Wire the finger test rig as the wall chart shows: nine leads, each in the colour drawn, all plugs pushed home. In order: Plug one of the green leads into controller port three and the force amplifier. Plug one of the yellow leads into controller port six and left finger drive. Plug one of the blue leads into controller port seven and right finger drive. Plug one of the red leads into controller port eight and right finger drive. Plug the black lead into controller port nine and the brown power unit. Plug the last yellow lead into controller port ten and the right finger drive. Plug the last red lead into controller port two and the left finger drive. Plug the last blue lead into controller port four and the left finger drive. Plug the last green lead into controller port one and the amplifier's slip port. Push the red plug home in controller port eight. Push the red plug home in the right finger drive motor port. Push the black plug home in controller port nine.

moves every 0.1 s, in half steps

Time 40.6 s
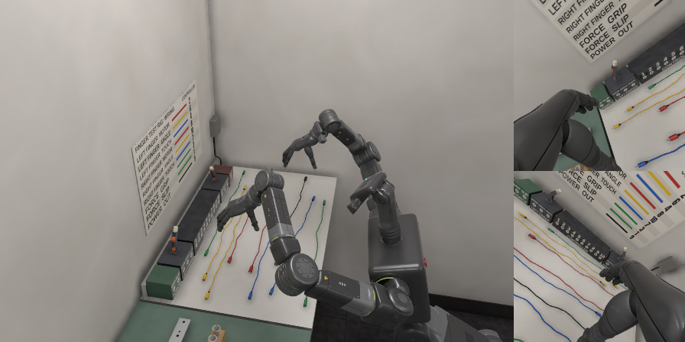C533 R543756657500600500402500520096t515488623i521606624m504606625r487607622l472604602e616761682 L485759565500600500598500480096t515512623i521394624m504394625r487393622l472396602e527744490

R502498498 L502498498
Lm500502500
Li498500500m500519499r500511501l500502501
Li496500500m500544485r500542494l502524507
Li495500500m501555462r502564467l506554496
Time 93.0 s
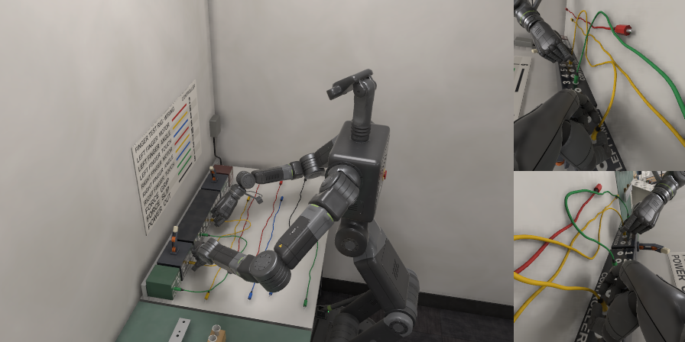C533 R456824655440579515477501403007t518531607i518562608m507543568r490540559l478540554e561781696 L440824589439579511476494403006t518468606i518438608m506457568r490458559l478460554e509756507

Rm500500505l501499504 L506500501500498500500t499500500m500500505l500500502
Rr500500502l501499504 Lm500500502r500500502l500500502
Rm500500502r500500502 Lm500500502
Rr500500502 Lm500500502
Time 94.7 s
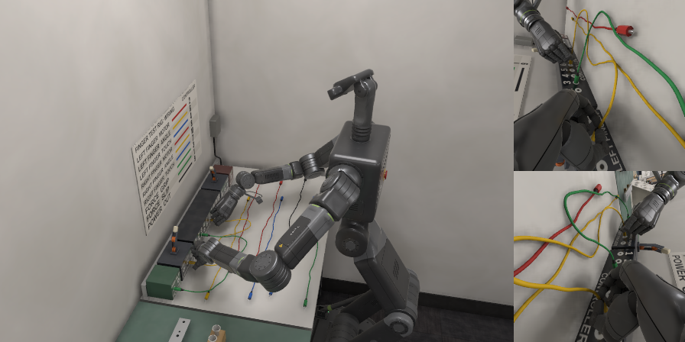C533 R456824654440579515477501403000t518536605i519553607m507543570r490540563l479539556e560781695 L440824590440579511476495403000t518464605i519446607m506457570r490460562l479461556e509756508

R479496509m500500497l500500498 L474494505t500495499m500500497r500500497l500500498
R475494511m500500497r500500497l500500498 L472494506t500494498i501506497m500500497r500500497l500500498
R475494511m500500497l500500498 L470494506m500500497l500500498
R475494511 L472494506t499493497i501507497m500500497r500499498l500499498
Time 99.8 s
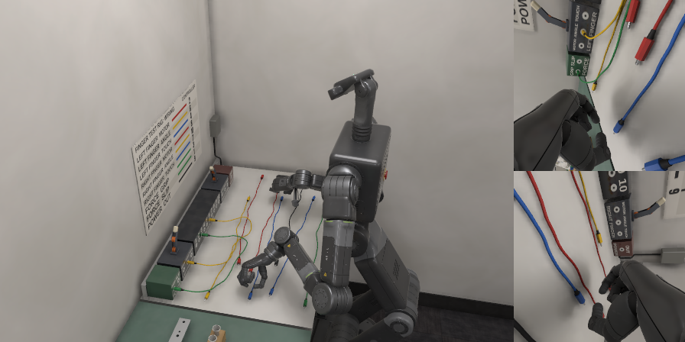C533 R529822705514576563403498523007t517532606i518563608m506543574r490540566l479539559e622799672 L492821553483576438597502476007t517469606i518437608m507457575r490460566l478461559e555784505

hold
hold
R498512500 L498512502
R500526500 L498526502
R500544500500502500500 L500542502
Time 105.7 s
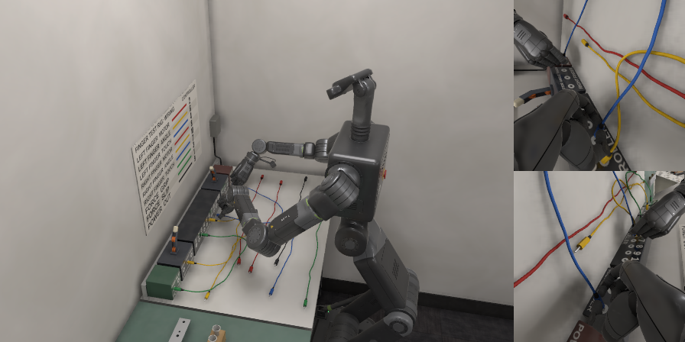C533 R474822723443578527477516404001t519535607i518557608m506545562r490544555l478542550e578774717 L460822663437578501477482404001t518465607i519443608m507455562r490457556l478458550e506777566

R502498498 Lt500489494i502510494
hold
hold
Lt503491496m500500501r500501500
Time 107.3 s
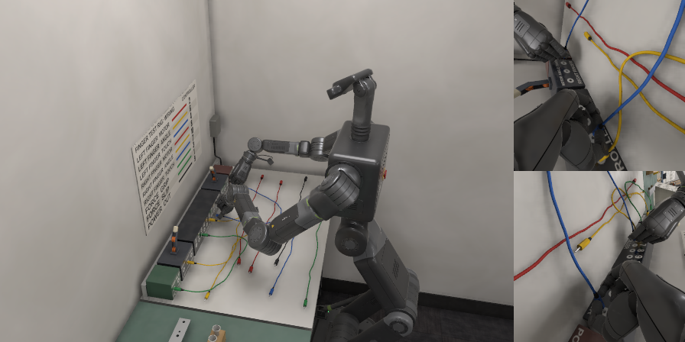C533 R473823722448583520486515402001t519535607i518557608m506545563r490543556l478542550e572771716 L459823663440580495486483403000t516464606i520443608m507455563r490457555l478458550e507777569

R494498499499496496500 L494498501
R496498501 L494496499
R494496499 L494496499
R492496499500500502500 L492498499500500502500
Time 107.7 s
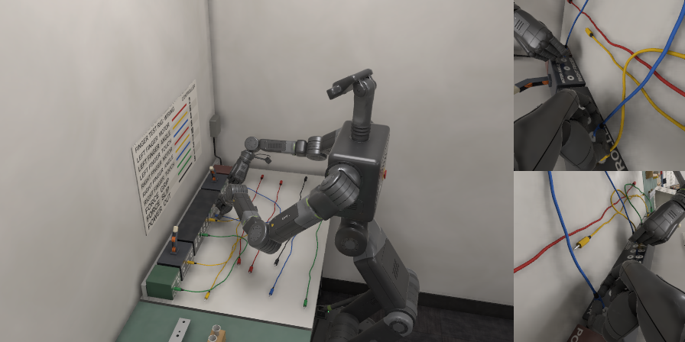C533 R472823723449584519488515402001t519535607i518557608m506545563r490543556l478542550e569770716 L457823663440580494487483402000t519464606i520443608m507455563r490457555l478458550e506777570

R490496499502500504500 L490498499
R490496501503500508500 L490498499501500504500
R488496500503500508500t499512493 L488496500501500504500t502488494i501511493
R490496499501500506500t499515491i502488493 L490498497501500504500t502486493i501513492
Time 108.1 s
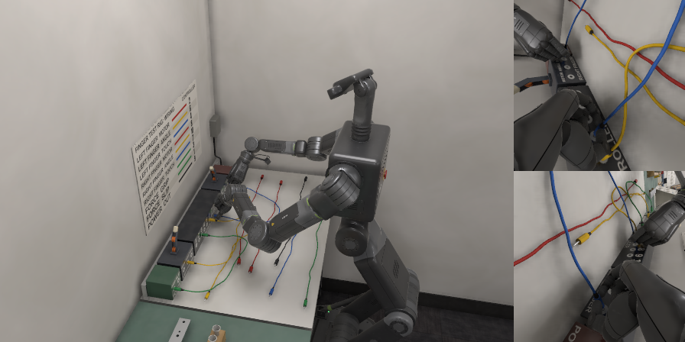C533 R470823723446582520488516402001t520535607i518557608m506545563r490543556l478542550e568771715 L456823664439579494487482402000t519464606i522444607m507455563r490457555l478458550e506776571

R490496499501502504500t500517490i503486492 L492498497t501484491i499515490
Rt500518489i502484490 L494500499t502482489i498516489
R495498495500500502500t500521487i498484489 Lt503480487i502519487
Rt501522485i503481486 Lt503478486
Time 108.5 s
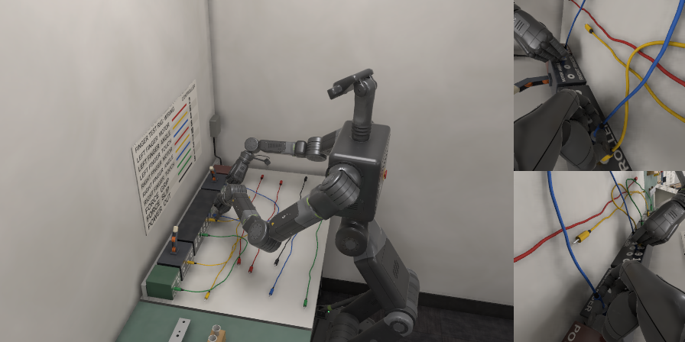C533 R469823723445581520487516402001t519535607i519557608m506545563r490543556l478542550e568771715 L455823664438578494487482402001t519465607i519443608m507455563r490457555l478458550e506776571

hold
Li504519487
R500498498500500500500
hold
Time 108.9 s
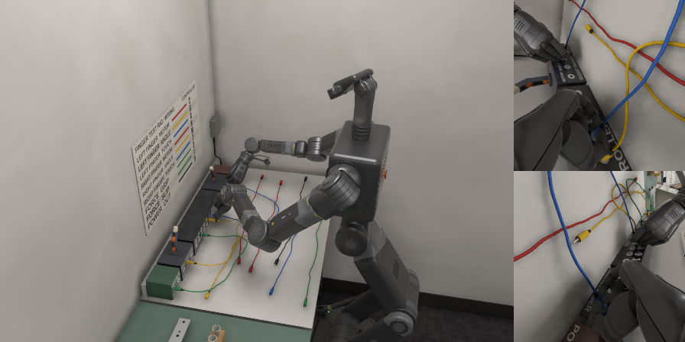C533 R469823723445581520487516402001t520535607i519557608m506545563r490543556l478542550e568771715 L456823664438578494487483402001t518465607i519443608m507455563r490457555l478458550e506776571

hold
hold
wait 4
R498496498t500516490i503486491 L495498493t502484490i503514492
R498494498t500505498i501495498 Lt501495498i501505498
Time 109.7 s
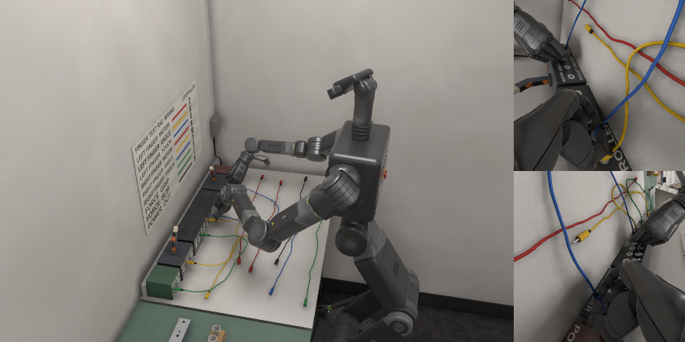C533 R469824723445581520487516402001t520535607i519557608m506545563r490543556l478542550e568771715 L456823664438578494487483402001t518465607i518443608m507455563r490457555l478458550e506776571

Rt500499500i500501500 L497498492t500501500i500499500
R498494498502500502500t500498500 L499498492t500502500
R502496498502502502500t500498500i500503500 L505500493500504502500t500502500i500498500
R508498497500504502500t500497500i500503500 L512502496502512502500t500503500i500498500
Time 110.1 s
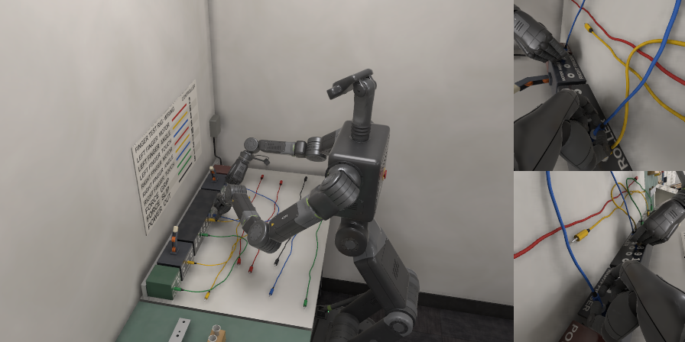C533 R469823723444580521487516402004t520533607i519558608m506545563r490543556l478542550e568771715 L455823663438578495486482403004t518467607i518441608m507455563r490457555l478458550e506776570

R516502498501510504500t500496501i500504500 L518504496502516502500t500503500i499497500
R522504495501514508500t499497500i499504500m500500501r500500501l500499501 L518504498500516502500t500502500m500501502r500501502l500501501
R521502493501512508500t498500500i499502500m500499505r500500503l500498503 L514502498m500501505
R513500494501508504500t498502499m500500506r500499504l501497504 L506498497500504500500i500499500l500501501
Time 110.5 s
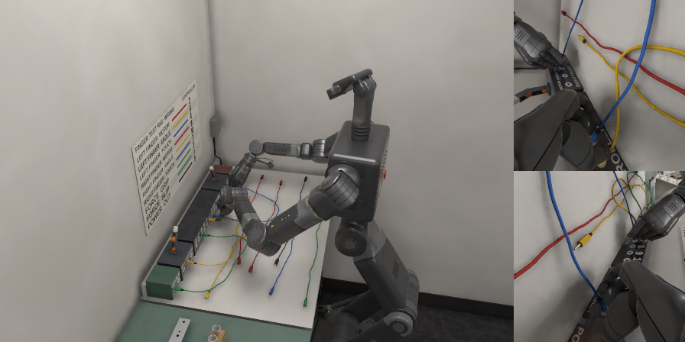C533 R472824723443578525479516404009t519530608i518562608m506545564r490543557l478541551e576774716 L458824663437577501477482404007t518469607i518438608m507456565r490458557l478459551e506777567

R506498497500504502500m500500506r500498507l500499504 L502498498t500499500m500501504r500500502l500500501
Rt499501499m500500506l501499503 Lm500501505r500501506l501502505
Rm500500502r500500503 Lm500501505l501501504
Rm500500502r500500502l500500502 Lt499499499m500500504
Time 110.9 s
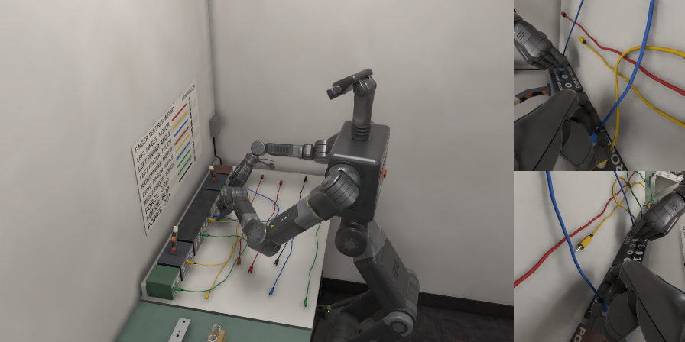C533 R473824723443578527477516404007t518532607i518562608m506544572r490541564l479539556e577775716 L458824663437577501477483404006t518469607i518438608m507457571r490459562l478460555e506777567

Rm500500502r500500502l500500502 Lm500500503r500500502l500500502
Rt500505500i501494500m500499503r500499502l500500503 Lt499495499i500505500r500501503l501501504
R501498496 L499496496
Ri501494500 L499496494i501505500
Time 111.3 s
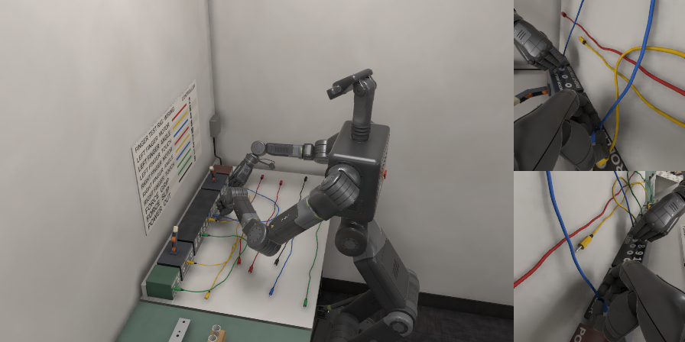C533 R473824722443578526477516404000t518536606i519557608m507543574r490540566l478539559e577775716 L458824663437578501477483404001t517465606i518442608m507457574r490460566l479461559e506777567

Ri501494499 Lt500498500i501506500l500500501
Ri501494499 Li501505500
Rt500497499i500499499 Lt500498500i500503499
R500496498t500502498i500496498m500500499r500500499 L500498498t500501500
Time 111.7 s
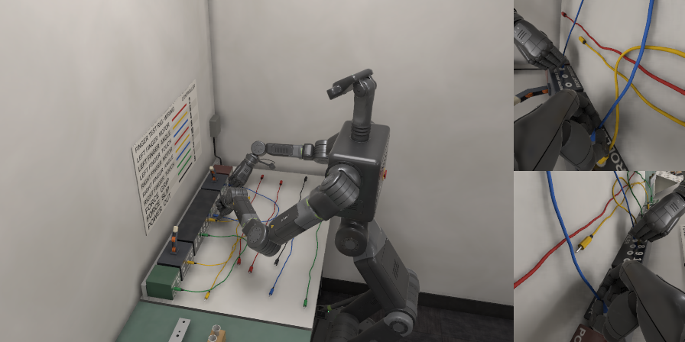C533 R473824722443578526477516404000t518534606i519554608m507543574r490540566l478539559e577775716 L458824663437578501477483404000t518464607i519445609m507457574r490460566l479461560e506777567

R498496498t501506497i501493496m500500497r500500497l501500497 L498496500t501498498i501505497m500500499r500500499l500500499
R494494499t501508497i502492496 L494496501t501495496i502508496m500500497r500500497l501500497
R490494499m500500497r500500497 L488496500t501492496i502508496
R486494502t500508497m500500497r500500497l501501498 L484496498i501507496m500500497r500500497l501499497
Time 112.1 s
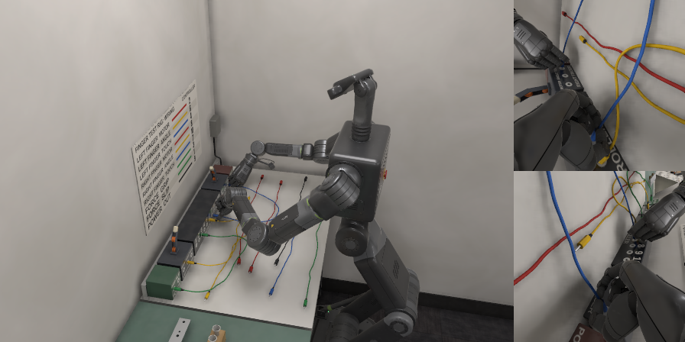C533 R472824723443578526477516404000t519536605i522552607m507543571r490540562l479539556e576775715 L458824663437578501477483404000t519464606i521448607m507457571r490460563l479461557e506776567

R482494500i499493496m500500497l501501498 L478496501m500500497r500500497l501500497
R478494501m500500497r500500497l500500498 L474498501m500500497
R474496501m500500497r500500497l500500498 L470498500m500500497r500500497l500500498
R472492504 L467496498
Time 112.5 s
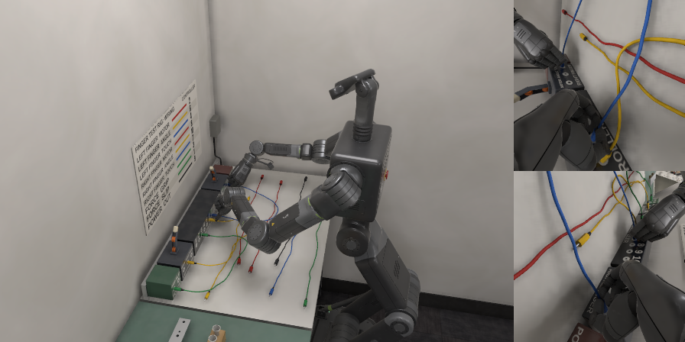C533 R471824723443578526477516404000t518537605i519553607m507544567r491540559l479540553e574774715 L456824664437578501476483404000t519464605i520448606m507457567r490460560l479461554e505775569

R476494503m500500497r499501498l500501498 Lm500500497r500499497l500500498
L473496497
Lm500500497l500499498
Rm500501498r500501499l500501499
Lm500499498r499499499
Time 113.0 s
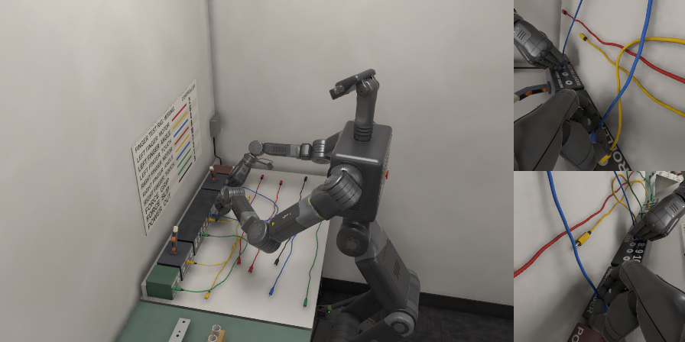C533 R471824723443578526477516404000t519537605i519553607m507544564r490541557l478541552e573774714 L456824664437578501476483404000t519464605i520448606m507457564r491459557l479460552e505775569

hold
Rr500501499 L473496497l500499499
R482492502t500504499i501497498m500500502r500500501l500500501 L475496497t499496499i500503499m500500502r500500501l500500501
R486492502t499498501i499505500m500499504r500499502l501498503 L479496497t498502501i499495501m500500506r500501504l500501503
R496494499t499494502i499510500m500499509r500499506l501498507 L487496496t498506502i498490502m499500508r500501509l501502507
R505494495t498493503i498511501m499501507r500499505 L498494496t498507502i498489502m499499507
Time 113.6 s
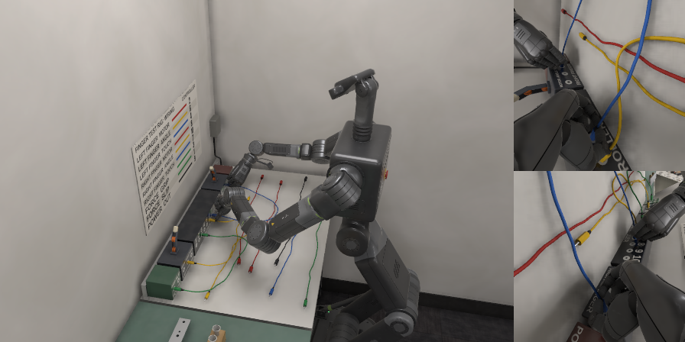C533 R471824723443578526477516404000t520535605i519556606m507543567r490541559l479540555e574774715 L456824664437578501477482404000t518465605i520445605m507456568r490460561l478460555e505775568

R510496497t497493503i498509502m500500504 L505494495t499507502i497489504m500500506
R512490498t497495501i499503501m500500502r500500502l500500502 L510496497i498490504l500500502
R520474497500502500500t500499499m500500502r500500502 L516492496i500498501
R530456496500506500500t500501499r500500502 L517480494i500501499
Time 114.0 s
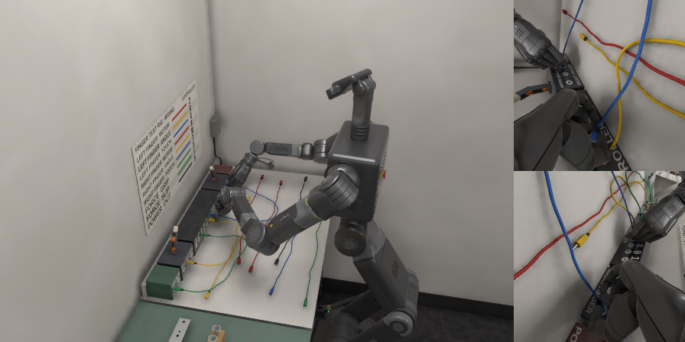C533 R472822722443578527477516404011t517528607i517565608m506544572r490540564l479539559e577775716 L457824663437578501477483404011t517471607i517434609m507456574r490460566l479461559e505776567

R534452502500514500500t501502499m500500502r500500502l500500501 L524462485502494502500t500499499i500503499
R535460506498522498500 L531452476502486502500
R530476512495528495500 L532460466502476504500i500501500
R522492517495530491500 L527476456503470506500t500499500
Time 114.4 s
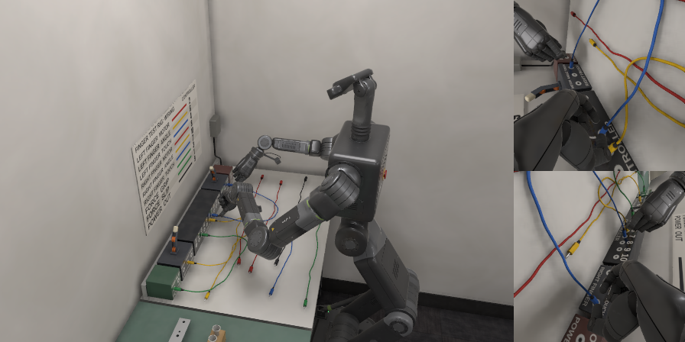C533 R479815724448579533464515408009t517530606i517564608m506544574r490540566l479539560e586774720 L462816659436577497485484402009t517471606i518436608m507456574r490460566l479461559e507778563

R519502520494532487500 L520492453505464509500
R516502518496532482500 L516500454507462511500
R518500518495532480500 L516504454510462513500
R516500518495530480500 L516504454510464515500
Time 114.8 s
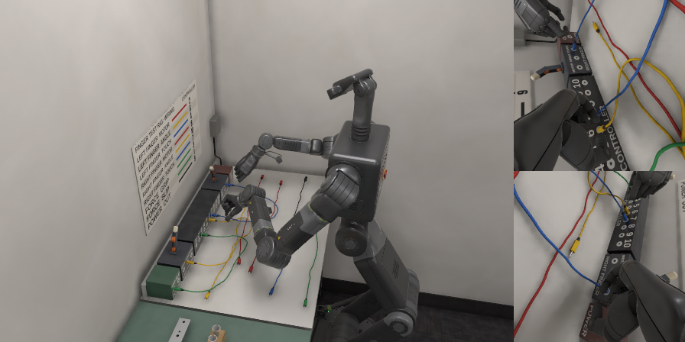C533 R483816729465585540446517417009t517530606i517564608m506544574r490540566l479539560e586773721 L466815650433573484511489401009t517470606i518436608m507456574r490460566l479461559e515785558

R519502520497530480500 L516504454510464515500
R517502520499532480500 L516506454510464515500
R516500518502532482500 L516504454510464513500
R516502518502530486500 L514504454512464513500
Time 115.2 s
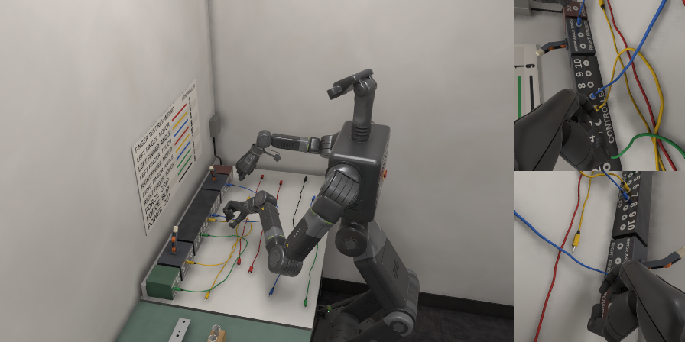C533 R488817733486589544432524430009t517530606i517564608m506544574r490540566l479539560e584772721 L469817640432568472536498407009t517470606i518436608m507456574r490460566l479461559e524792555

R518502518505530489500 L514504454511464511500
R519502520507530493500 L514504454511464507500
R520502518510530499500 L514502454508464503500
R521504520510530503500 L512504454508462501500e527512503
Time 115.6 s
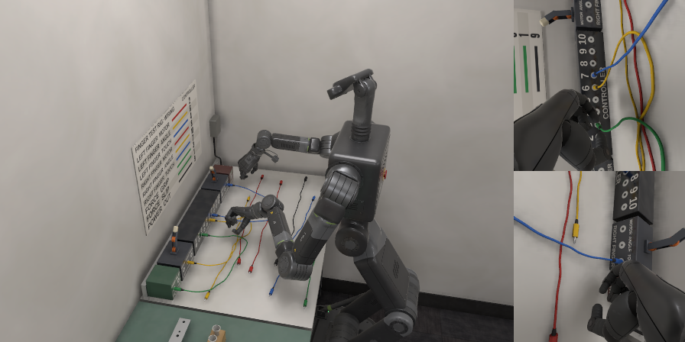C533 R492818738501587549421530447009t517530606i517564608m506544574r490540566l479539560e585772721 L472818631437568461558507419009t517470606i518436608m507456574r490460566l479461559e532796554

R520504518511530509500 L512504454508464499500
R521504520514530512500 L512504452506464497500
R522506517514530516500 L512502452505464495500
R523504519514530518500 L512502454505464493500
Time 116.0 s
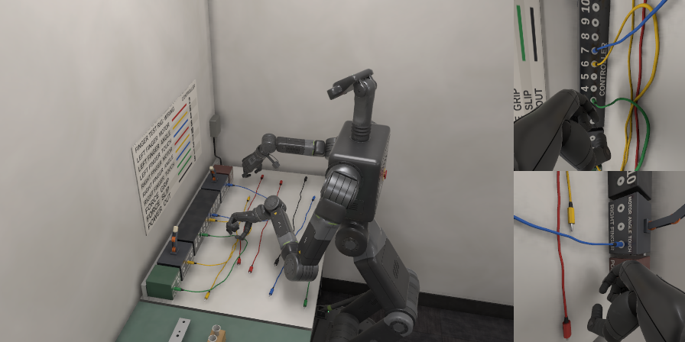C533 R496819742505583555410527467009t517530606i517564608m506544574r490540566l479539560e591775720 L475819621450571450576510436009t517470606i518436608m507456574r490460566l479461559e537798554

R523504519515532520500 L510502454503464492500
R521504520515532522500 L510504452501462490500
R520506518513532525500 L510504452501462490500
R521504520511530523500 L510504452501462492500
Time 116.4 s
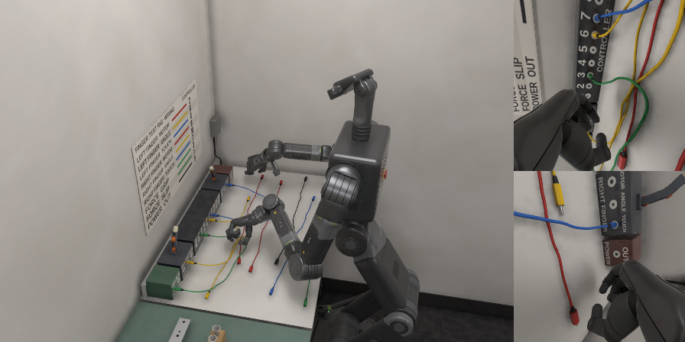C533 R500820747505579561401514490009t517530606i517564608m506544574r490540566l479539560e598780717 L478820612468575441591505458009t517470606i518436608m507456574r490460566l479461559e541799557

R521504520509530521500 L508504455501464494500
R521504520508532519500 L510504454501464494500
R518504518506530513500 L508502455501466496500
R516502516503528510500 L509502459500468498500
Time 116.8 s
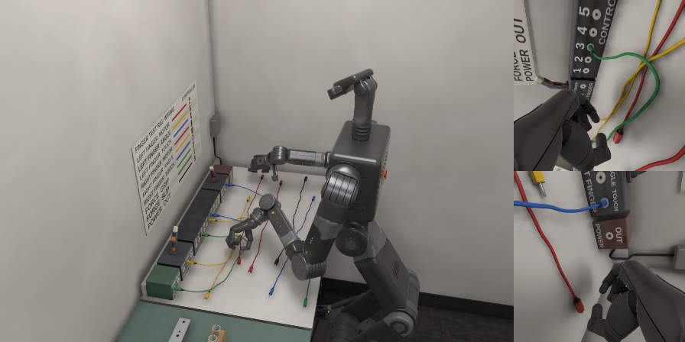C533 R504821750508577564400502509009t517530606i517564608m506544574r490540566l479539560e602785711 L480821604485576437598502479009t517470606i518436608m507456574r490460566l479461559e544800559

R512500513503520506500 L506502469500476500500
R507502507502512502500 L504502481500486500500
hold
R500498500500502500500 L499500496
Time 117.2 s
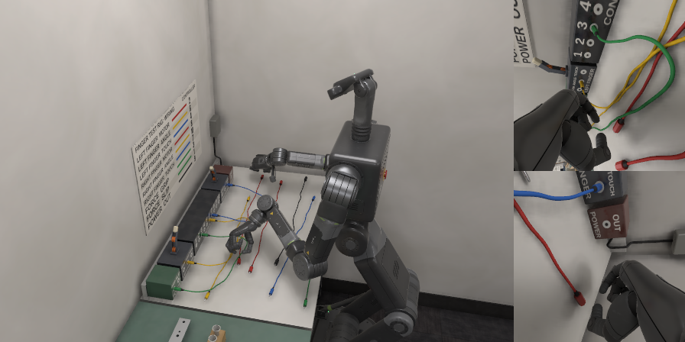C533 R507822753513576563402499522009t517530606i517564608m506544574r490540566l479539560e601786709 L482821598494576436600502493009t517470606i518436608m507456574r490460566l479461559e545800560

hold
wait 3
R498498498 L498500500
hold
hold
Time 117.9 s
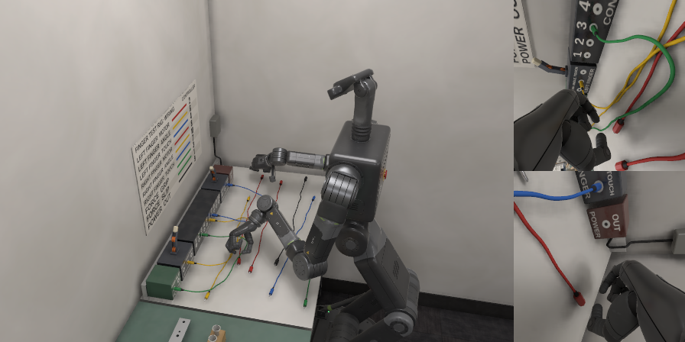C533 R506822753513576563402498522009t517530606i517564608m506544574r490540566l479539560e601786709 L481821598494576436600502493009t517470606i518436608m507456574r490460566l479461559e545800560

hold
R500500498 L502510498e498498496
R500502498 L502524500500498500500e499500496
R501512496 L502540500
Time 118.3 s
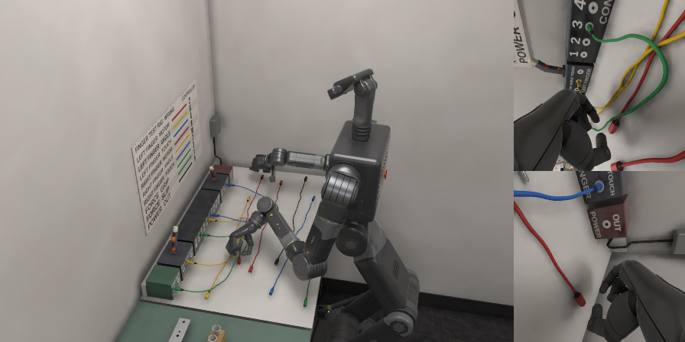C533 R506822753513576563402498522009t517530606i517564608m506544574r490540566l479539560e601786709 L482825599495576435600502494009t517470606i518436608m507456574r490460566l479461559e545800559

R503520496 L502546500
R505528495 L504534499
R505530495 L506516499
R503528496 L512502498
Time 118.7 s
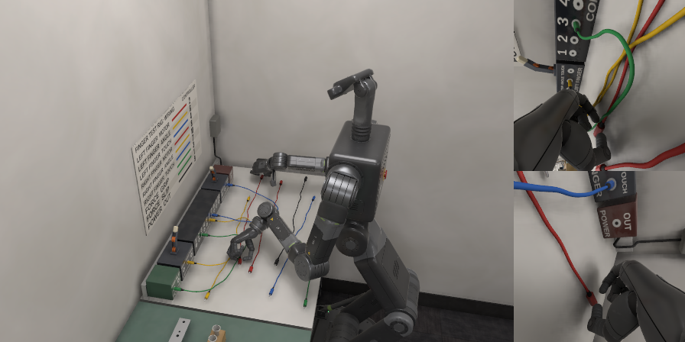C533 R507828753513576563402498522009t517530606i517564608m506544574r490540566l479539560e602788707 L483830599495576435600502494009t517470606i518436608m507456574r490460566l479461559e547800559

R501524496 L516498498
R499516496 L516498496
R500512498 L512502496
L506504497
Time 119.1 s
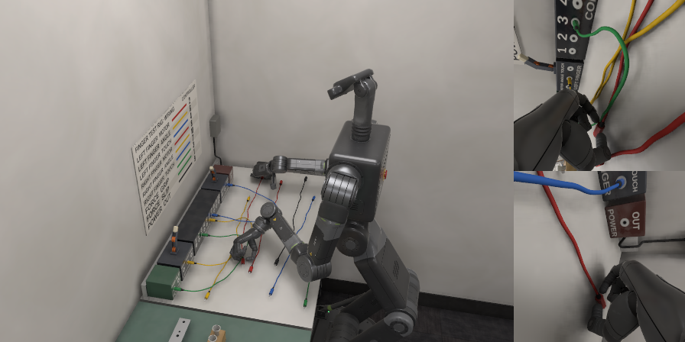C533 R507831752513576563402498522009t517530606i518564608m506544574r490540566l479539560e602789706 L485831599495576436600502494009t517470606i518436608m507456574r490460566l479461559e548800558

R500502498500502500500 L502508500
hold
Ri500499499
hold
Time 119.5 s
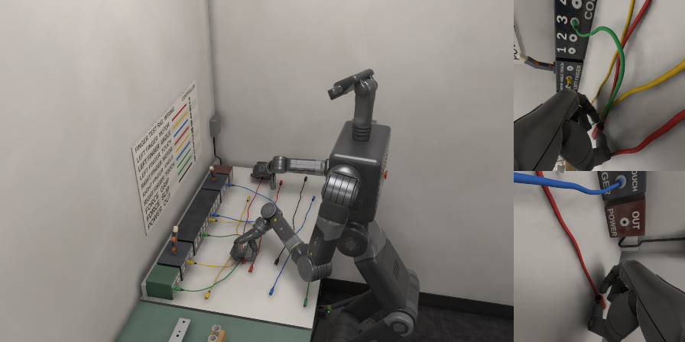C533 R507831752513576563403498523009t517531606i518564608m506544574r490540566l479539560e601789705 L485831598494576436600502494009t517470606i518436608m507456574r490460566l479461559e549801558

Li500501500
Ri500499500
Rt501504501i501495501 Lt501496500i501505500
Lt501495500
